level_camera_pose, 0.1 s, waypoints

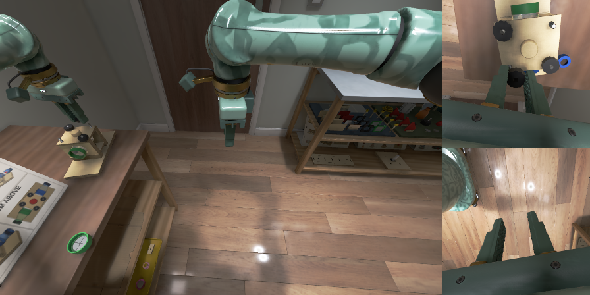R 18 286 298, 0 100 1, -6 -1 100, 31. L -435 317 409, 1 100 3, -98 0 18, 22. Base. Head 3 48. Camera 1220, 0 74 67, 100 0 0
R505571325500600501494499600031 L391579352501600503402500518022 B500500500 E500500

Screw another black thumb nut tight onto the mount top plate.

R504571324500600501493499600031 L393581353501600503402500518000
